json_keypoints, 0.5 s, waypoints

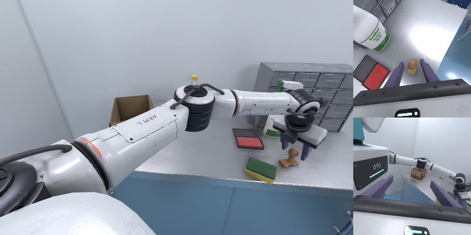R 312 -68 1228, -9 99 -14, 100 9 3, 128. L 751 157 969, 48 -5 -87, -11 -99 0, 56. Camera 126 70 1384, 54 67 -51, 78 -63 0
{"right": {"points": [322.6, -186.0, 1244.8, 238.2, -74.7, 1225.6, 385.5, -60.7, 1229.9]}, "left": {"points": [692.6, 163.7, 1073.6, 746.3, 119.5, 968.6, 755.0, 194.9, 968.8]}}

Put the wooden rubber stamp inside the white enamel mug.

{"right": {"points": [322.6, -186.0, 1244.8, 238.2, -74.7, 1225.6, 385.5, -60.7, 1230.0]}, "left": {"points": [692.6, 163.7, 1080.5, 748.4, 138.3, 975.6, 752.8, 176.0, 975.7]}}
